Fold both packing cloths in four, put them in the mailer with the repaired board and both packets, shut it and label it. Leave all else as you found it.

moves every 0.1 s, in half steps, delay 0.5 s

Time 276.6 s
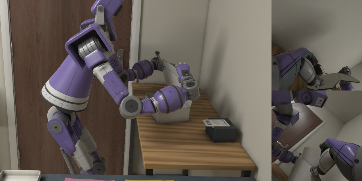C519 R565618669502541591481411541042t515518625i522575625m504575625r488576621e505637597 L565633740488500401401501512056t514489624i521418625m504418625r487417621e487649751

Ri501500500 L473484507503486481500t500497500i500501500m500501500r500503500
L469482506503484479500t501488498i500506499m500504499
L468484504502482477500t500499500i500501500m500501500
L468484504504482474500t500492499i500505500m500504500r500501500e463518477
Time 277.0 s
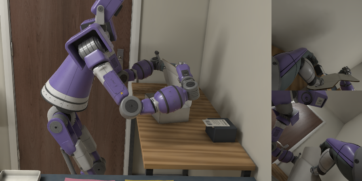C519 R565618669502541591481411541042t515518625i520575625m504575625r488576621e505637597 L565633741490501401401503510051t515486624i521420625m504420626r487420621e486650751

L472484503504482474500t499505501i500499501m500500501e458514488
L476486502504484474500e457512493
Re502496493 L480486501504486474500m500499500e461508494
L483486498507492473500t500502500e474502505
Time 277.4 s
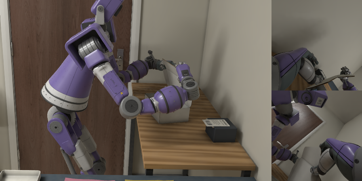C519 R565618669502541591481411541042t515518625i521575625m504575625r488576621e505637597 L559630742501504400401517500037t516477624i521426625m504425625r487424622e480653747

L486484495512500474500e486496516
L490486494514506474500e502496514
L491488490514506474500e512498505
L493488487513506472500
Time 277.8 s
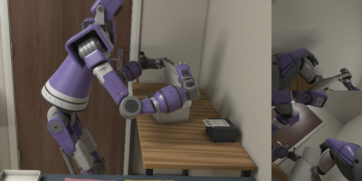C519 R565618669502541591481411541042t515518625i521575625m504575625r488576621e505637597 L554627743515506401407535488040t515481624i521426626m504425626r487424622e471656744

L492488486513506472500
L493488483512506474500
L495488481514506474500
L496490478514506474500
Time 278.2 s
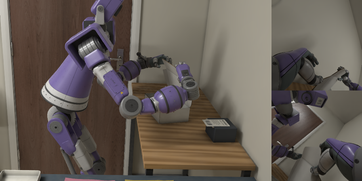C519 R565618669502541591481411541042t515518625i521575625m504575625r488576621e505636596 L551624742516511402416554492041t515482624i521425626m504425626r487424622e468656746

L498492478514506474500
L500494475514506474500
Ri499500500 L503494472514504476500e509496502
L506496467513504478500e500498508
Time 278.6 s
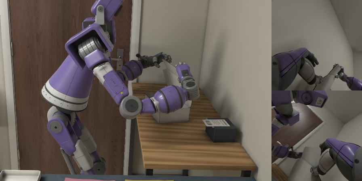C519 R565618669502541591481411541042t515518625i521575625m504575625r488576621e505637596 L549621738515517403429570501041t515482624i521425626m504425626r487424622e471656745

L507496465510504483500e503498503
L507498465510502485500
L507496465510502485500
Ri501499500 L507498465507502488500e503500497
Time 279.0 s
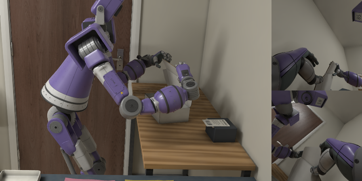C519 R565618669502541591481411541042t515518625i521575625m504575625r488576621e505637596 L549620733516524404444582512041t515482624i521425626m504425626r487424622e475656744

L510498466507502488500e496500507
L508498469e497500503
Ri501499499 L508498467501500498500e499504490
L510498466499500498500e502504485
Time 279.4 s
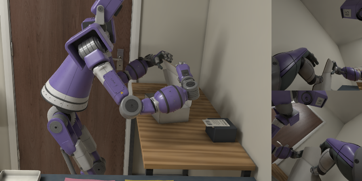C519 R565618669502541591481411541042t515518625i520575625m504575625r488576621e505636596 L551620726517530406456587520041t515482624i521425626m504425626r487424622e476655744

L512500466e498502494
L509500471e497500503
L508502475e495500503
Ri500500501 L505502480e498500501
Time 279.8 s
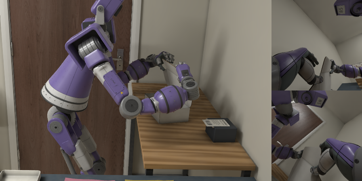C519 R565618669502541591481411541042t515518625i521575625m504575625r488576621e505637596 L552619719518533407462589524041t515482624i521425626m504425626r487424622e477655744

Ri499500501 L505500486501498498500
L502500493
L499500498500500500500
L500500500
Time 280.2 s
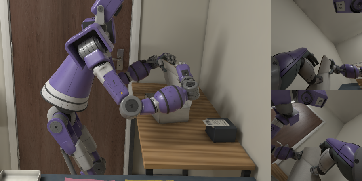C519 R565618669502541591481411541042t515518625i522575625m504575625r488576621e505637596 L555619712518533407463590524041t515482624i521425626m504425626r487424622e476656743

hold
L500500500
R502502501501500502500 L498500501501500496500
R502502501503498503500i501499500 L496500499502500491500
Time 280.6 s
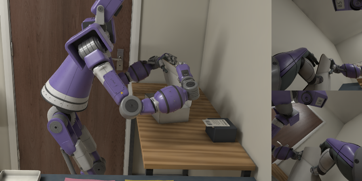C519 R565618669502541591481411541042t515518625i521575626m504575625r488576621e505637596 L555619710520533408464590524041t515482624i521425626m504425626r487424622e476656743

R504502501503498505500 L493498498504500484500
R504502501505496505500 L491498496507500480500
R504502501506496507500 L493498496510500475500
R504504501506496507500 L495500495509500473500e502498508
R502504499506498507500 L495498497507500473500e499496521
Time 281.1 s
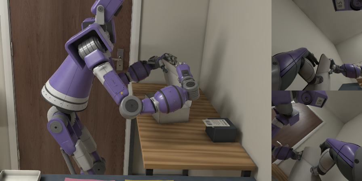C519 R565618669502541591482411541042t515518625i521575626m504575625r488576621e505637596 L555619710519533408465590525041t515482624i521425626m504425626r487424622e476656743

R500502500506498507500 L498498499508502477500e505494517
R497502497 L504500499506506482500
R495504495 L510500497503512487500
R492506494i499500500 L512502499502514493500
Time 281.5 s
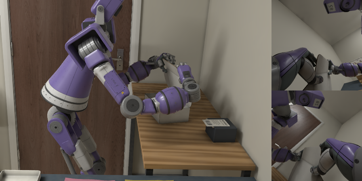C519 R566618669498538593484408537042t515518625i521575626m504575625r488576621e506637598 L554619709524534409478593529041t515482624i521425626m504425626r487424622e477656742

R492506494 L513500501503514495500i501500499
R490504494 L513500503501516498500
R488502495 L513498501500516500500
R489500497 L511498501500512500500t498500500i501501500
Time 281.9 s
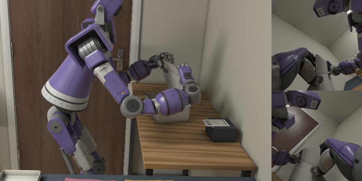C519 R566619669495534594488407533042t515518625i521575626m504575625r488576621e506637599 L554619709529534410495594534042t515482624i520425626m504425626r487424622e478655744

R491500496 L508498500502510499500
Rt500501500 L506500500502508499500
R497500497i501500500 L506500500500506500500t498499500
R498500499i501500499 L504500499500504500500
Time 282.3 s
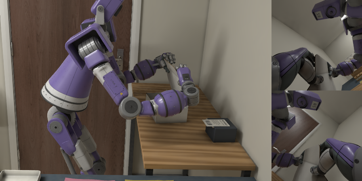C519 R564620668495534594488407534042t515518625i520575626m504575625r488576621e504639598 L556619709520534408502594535042t516482624i521424625m504425626r487424622e485652746

Lt497499500
hold
Ri501499500
Rt499501499
